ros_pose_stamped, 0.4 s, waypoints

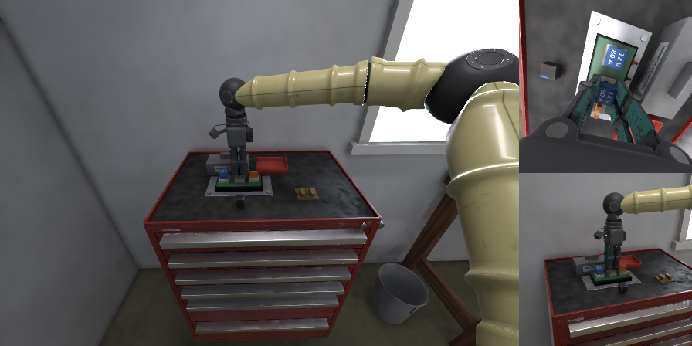R 719 76 83, 0 0 -100, 100 4 0, 27. Camera 140 1 416, 85 1 -53, 1 -100 0
pose: {position: {x: 0.7185, y: 0.0764, z: 0.0826}, orientation: {x: -0.692, y: -0.722, z: -0.001, w: 0.001}}
gripper: {position: 0.0269}

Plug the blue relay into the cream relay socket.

pose: {position: {x: 0.7174, y: 0.0773, z: 0.0802}, orientation: {x: -0.693, y: -0.721, z: -0.001, w: 0.001}}
gripper: {position: 0.0003}
